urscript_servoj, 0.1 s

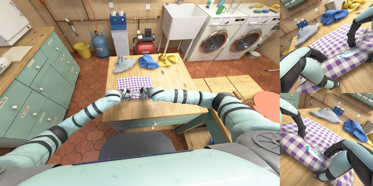R joints 44 41 -70 107 33 -67 111, 442 -60 837, 0 34 -94, 100 0 0, 50, tips 13 9 105, 18 71 105, 4 72 105. L joints 28 27 -49 105 33 -75 92, 443 35 837, 0 -34 -94, -100 0 0, 53, tips 13 -6 105, 18 -70 105, 3 -73 105. Torso joints 310. Base. Head -6 54. Camera 96 -8 1425, 53 -6 -85, -10 -100 1
servoj([0.7610, 0.7225, -1.2162, 1.8705, 0.5832, -1.1650, 1.9333]) # right
rq_move(97) # right
set_thumb([0.013, 0.009, 0.105]) # right
set_index([0.018, 0.071, 0.105]) # right
set_middle([0.004, 0.072, 0.105]) # right
servoj([0.4963, 0.4757, -0.8633, 1.8254, 0.5709, -1.3163, 1.6007]) # left
rq_move(87) # left
set_thumb([0.013, -0.006, 0.105]) # left
set_index([0.018, -0.070, 0.105]) # left
set_middle([0.003, -0.073, 0.105]) # left
set_torso([0.310])
set_base([0.000, 0.000, 0.0000])
set_head([-0.0999, 0.9487])

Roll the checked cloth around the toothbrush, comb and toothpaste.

servoj([0.7603, 0.7205, -1.2156, 1.8739, 0.5838, -1.1712, 1.9361]) # right
rq_move(114) # right
set_thumb([0.013, 0.011, 0.105]) # right
set_index([0.018, 0.067, 0.105]) # right
set_middle([0.004, 0.067, 0.105]) # right
rq_move(102) # left
set_thumb([0.013, -0.011, 0.105]) # left
set_index([0.018, -0.066, 0.105]) # left
set_middle([0.003, -0.070, 0.105]) # left
